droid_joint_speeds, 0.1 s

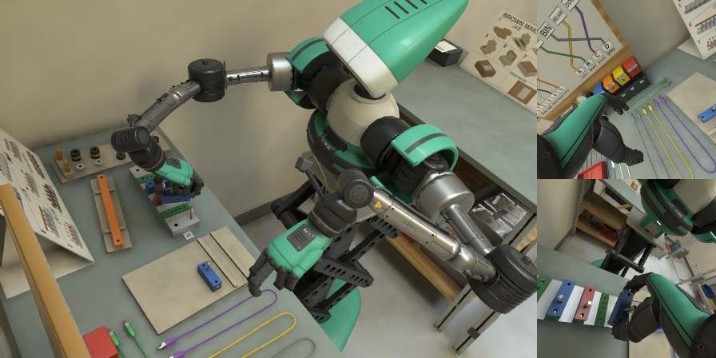R joints 88 21 -78 63 110 -115 -119, 486 -97 968, 1 -1 -100, -98 20 -1, 65, tips 15 7 124, 24 88 125, 6 88 125, -10 43 56, -22 42 51. L joints 105 80 -73 124 77 -85 49, 454 295 1121, 0 -1 -100, -99 -11 0, 80, tips 15 1 124, 24 -94 125, 7 -94 125, -10 -40 66, -22 -40 59. Torso joints 259. Base. Camera 800 638 1801, -46 -57 -68, -85 50 16

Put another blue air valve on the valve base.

[0.39, -0.01, -0.72, 0.14, 0.23, 0.03, -0.82, 0.48, 0.000, 0.000, 0.000, 0.000, 0.000, 0.000, 0.000, 0.000, 0.000, 0.000, 0.000, 0.000, 0.000, 0.000, 0.000, 0.01, -0.01, 0.00, -0.02, 0.01, -0.01, -0.01, 0.17, 0.000, 0.000, 0.000, 0.000, 0.000, 0.000, 0.000, 0.000, 0.000, 0.000, 0.000, 0.000, 0.000, 0.000, 0.000, -0.005, 0.000, 0.000, 0.00]
